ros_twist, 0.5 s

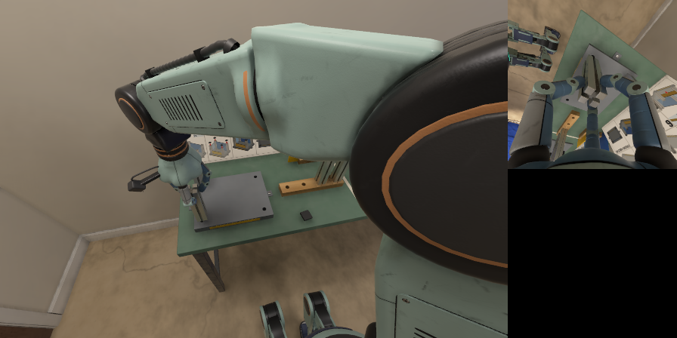R 366 289 171, 2 0 -100, 100 1 2, 29, tips 0 -21 145, 19 11 146, -21 12 146. Base. Head -12 48. Camera 61 194 574, 65 -14 -74, -21 -98 0

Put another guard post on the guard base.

twist: {linear: {x: 0.000, y: 0.014, z: -0.012}, angular: {x: 0.01, y: -0.02, z: 0.02}}
gripper: {position: 0.014}
thumb: {thumb_x: 0.000, thumb_y: 0.000, thumb_z: 0.000}
index: {index_x: 0.000, index_y: 0.000, index_z: 0.000}
middle: {middle_x: 0.000, middle_y: 0.000, middle_z: 0.000}
cmd_vel: {linear: {x: 0.000, y: 0.000}, angular: {z: 0.000}}
head: {pan: 0.00, tilt: 0.00}
